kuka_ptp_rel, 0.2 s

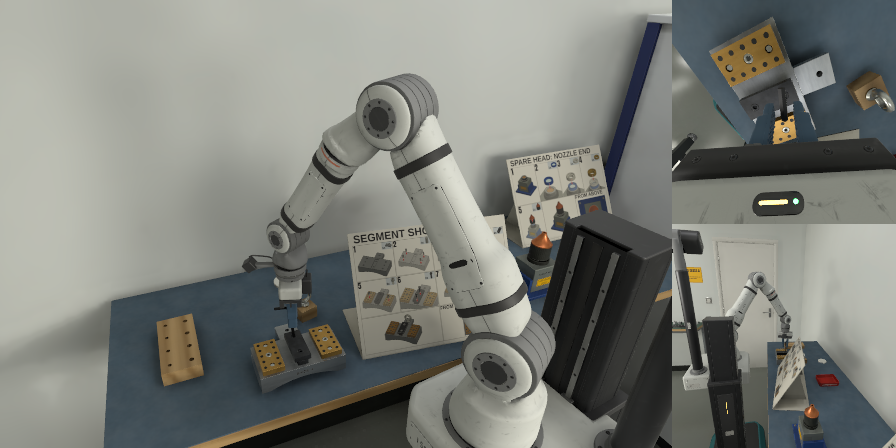R joints 66 28 118 0 33 -41, 247 -424 124, 0 -1 -100, -42 -91 1, 22. Torso joints 588. Base. Camera 543 343 806, -41 -78 -47, -88 47 0

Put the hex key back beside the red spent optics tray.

PTP_REL {A1 -0.04, A2 -2.14, A3 -0.45, A4 0.01, A5 2.59, A6 0.03}
